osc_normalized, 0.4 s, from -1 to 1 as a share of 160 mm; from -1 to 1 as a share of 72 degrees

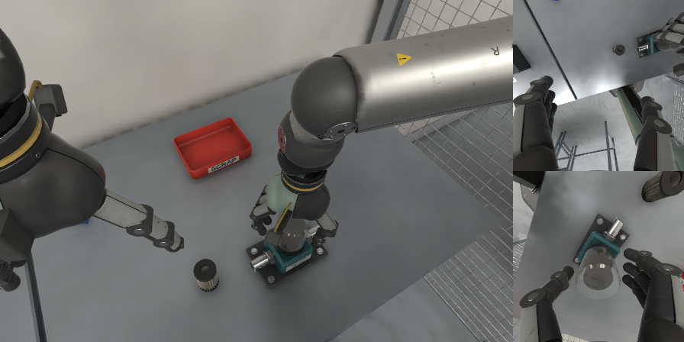R 441 160 110, -1 0 -100, 50 86 -1, 76, tips 0 -48 145, 23 45 147, 0 46 147, -23 45 147. L 337 397 322, 0 0 -100, 0 -100 0, 126, tips 0 76 145, 23 -74 147, 0 -74 147, -23 -74 147. Base. Camera 188 258 625, 59 -8 -80, -12 -99 1

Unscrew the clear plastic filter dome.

[-0.001, 0.003, -0.005, 0.001, -0.003, -0.380, -0.19, 0.000, 0.000, 0.000, 0.000, 0.000, 0.000, 0.000, 0.000, 0.000, 0.000, 0.000, 0.000, 0.000, 0.000, 0.000, 0.000, 0.000, 0.000, -1.00, 0.000, 0.000, 0.000, 0.000, 0.000, 0.000, 0.000, 0.000, 0.000, 0.000, 0.000, 0.000, 0.000, 0.000, 0.000]
